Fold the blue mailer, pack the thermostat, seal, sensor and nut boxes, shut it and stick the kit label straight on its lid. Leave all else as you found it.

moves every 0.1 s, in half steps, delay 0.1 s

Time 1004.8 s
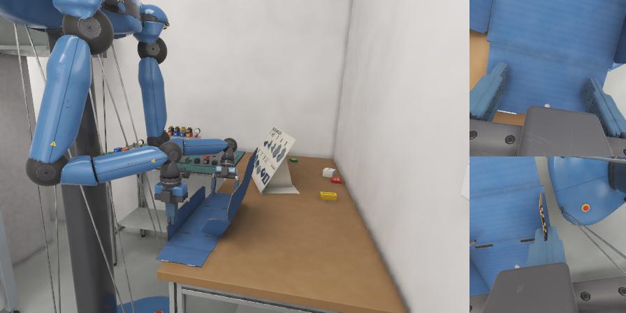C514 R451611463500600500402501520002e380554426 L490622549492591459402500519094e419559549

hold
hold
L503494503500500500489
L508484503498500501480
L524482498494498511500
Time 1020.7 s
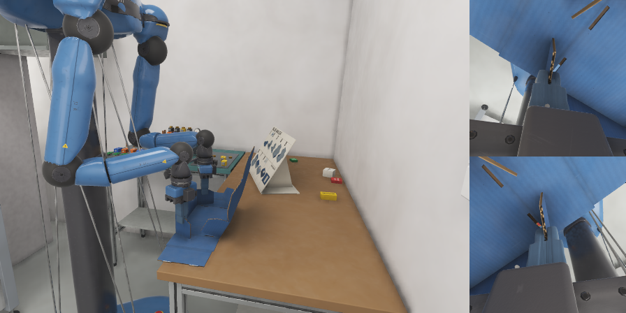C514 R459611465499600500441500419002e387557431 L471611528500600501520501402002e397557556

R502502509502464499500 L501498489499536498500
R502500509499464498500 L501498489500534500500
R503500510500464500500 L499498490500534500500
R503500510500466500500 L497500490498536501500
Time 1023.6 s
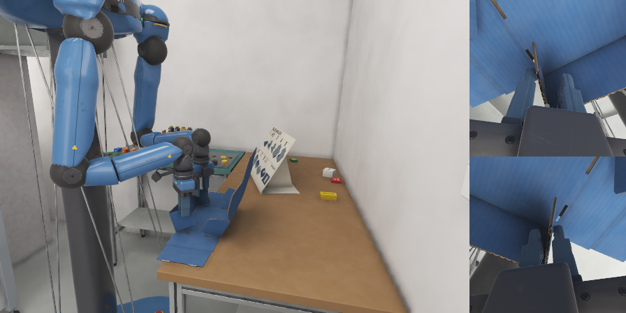C514 R459607474500600500543500410023e392558431 L468608520499600500423500436030e399557558

R503460492500528500500 L507462505500472500500
R502468493500520500500 L504470505500478500500
R500478497498514501500 L503478503500484500500
R500490500498508501500 L501490502
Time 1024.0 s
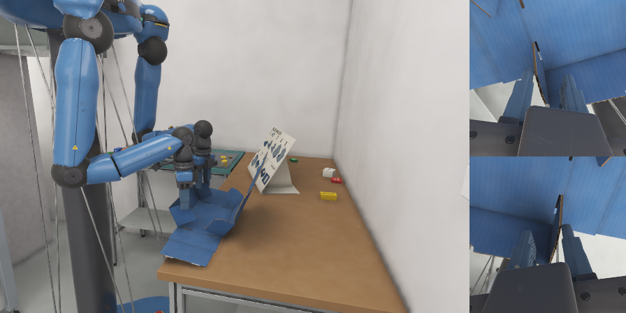C514 R460599472500600500524500403034e392558432 L470600521500600500438500422034e400558556

hold
R499500498
L500498500
hold
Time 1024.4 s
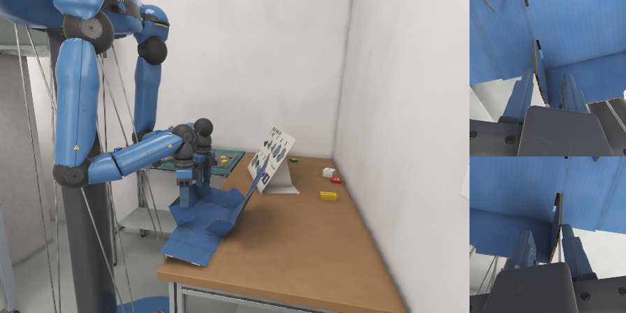C514 R460598472500600500521500402034e393558432 L470599521499600500441500420034e401558556

L500500500
R500500500500500500510 L500500500500500500510
R500502500500504500500 L501502502500496500500
R502506499500508500522 L501506502500492500522
R500510497500510500500 L500508503500490500500
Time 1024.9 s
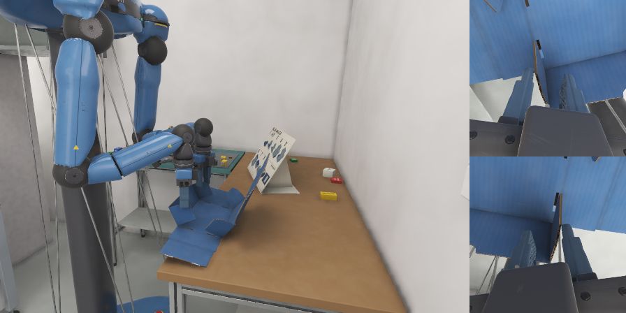C514 R460598472500600500520500402034e393558432 L470599521499600500442500419034e401558556

R499512496502512499520 L498510504500488500523
R499510496502514499500 L498510504500486500500
R500508497500516500512 L500508506500482500512
R500504497500518500500 L500506506500482500500
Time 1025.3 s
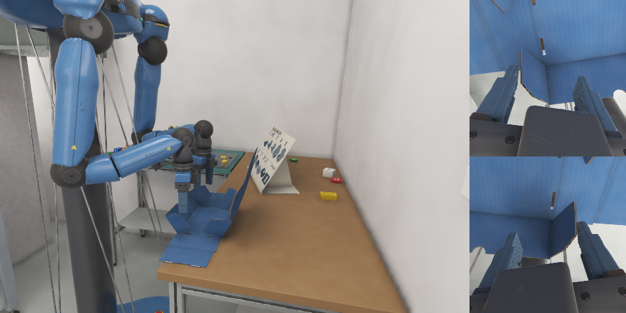C514 R460601471500600500511500401068e391558431 L470601522499600500449500414068e400558556

R500500497500518500510 L500502506500482500510
R499498498500516500500 L501498504500484500500
R499498498500514500500 L501496504500486500500
R499496498500512500500 L500494503500488500500
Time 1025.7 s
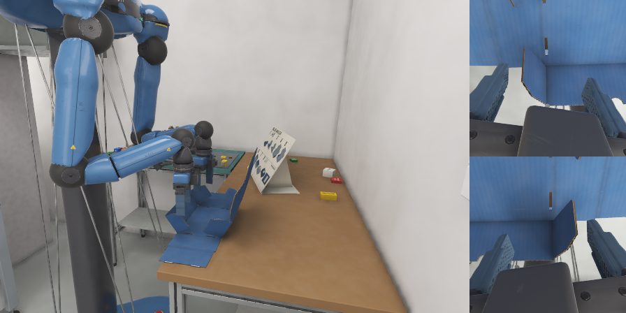C514 R460601470500600500497500400090e391558431 L470602523499600500462500408090e399557556

R499492498500510500500 L500492500500490500500
R499494498500506500500
R500498500 L499498498
hold
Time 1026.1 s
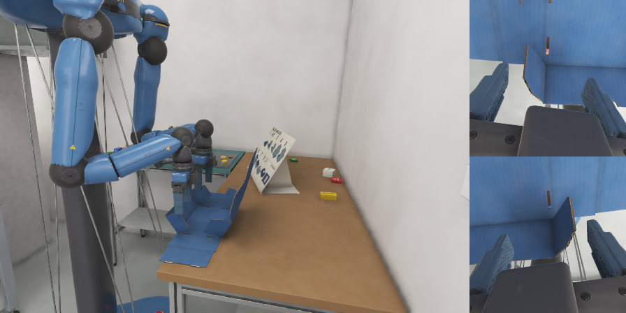C514 R459600470500600500490500401090e391557431 L470600524499600500468500405090e399557556

hold
hold
L503500500
R503498500 B498500500
R506498500 L506500500 B497500500
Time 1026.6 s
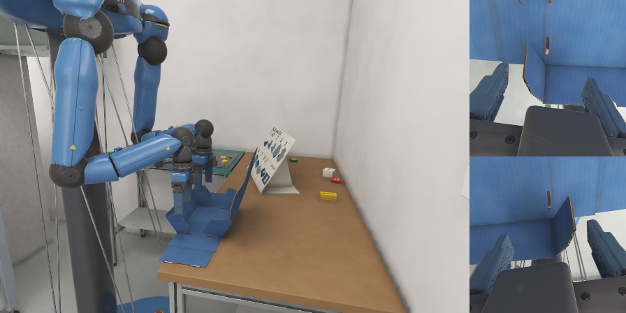C514 R459600470500600500490500401090e391557431 L470600523499600500468500405090e399557556

R507500499 L507498499 B496500500
R510500499 L510498499 B495500500
R513500500 L513500500 B493500500
R514500498 L514500498 B492500500
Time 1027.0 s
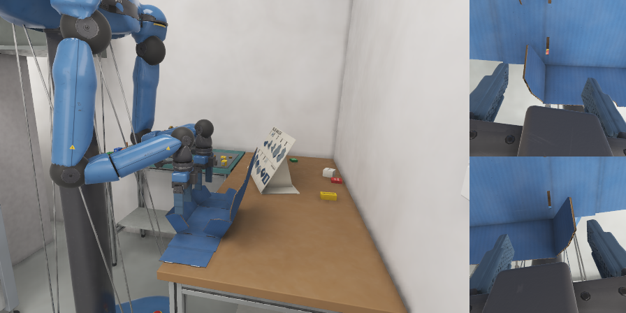C514 R460600470500600500490500401090e391558433 L470600524499600500468500405090e399558555

R516500497 L516498497 B491500500
R517498498 L517498498 B491500500
R521498500 L520500499 B490500500
R523500499 L523500499 B488500500
